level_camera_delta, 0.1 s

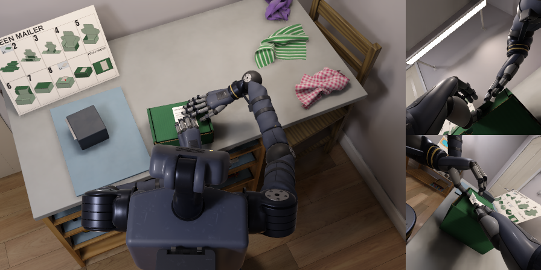R 29 1464 955, -27 96 -10, -93 -28 -21, 31, tips 56 104 74, 27 144 96, 4 155 99, -19 146 95, -40 123 85. L -49 1393 878, -26 47 85, 6 88 -47, 22, tips 16 -26 124, 21 -63 125, 4 -63 125, -13 -63 122, -27 -65 110. Base. Camera 2307, 0 86 52, 100 0 0

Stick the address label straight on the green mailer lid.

R501509500500500494485t501500500i499497504m500488512r500496505l500499500 L501500495495500498503t499503500i500500500m500500500r500499500l500499500 B500500500
